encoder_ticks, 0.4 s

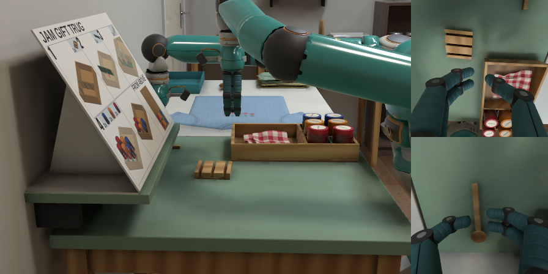R joints 122 34 -72 30 87 -95 -71, 711 -162 32, 0 -1 -100, -6 100 -1, 23, tips 0 -22 129, 12 18 130, -12 19 130. L joints 132 31 -67 75 -81 103 -15, 519 -58 140, 0 0 -100, -1 -100 0, 18, tips 0 18 146, 12 -17 146, -12 -17 146. Torso joints 307. Base. Camera 505 1112 427, 6 -95 -29, -100 -6 -1
3435,2437,1233,2388,3042,972,1238,23,0,-22,129,12,18,130,-12,19,130,3553,2398,1285,2899,1126,3222,1875,18,0,18,146,12,-17,146,-12,-17,146,307,0,0,2048

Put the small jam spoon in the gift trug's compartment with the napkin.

3410,2427,1236,2371,3032,997,1230,22,0,-20,130,12,19,130,-12,19,130,3553,2398,1285,2899,1126,3222,1875,18,0,19,146,12,-17,146,-12,-17,146,307,0,0,2048
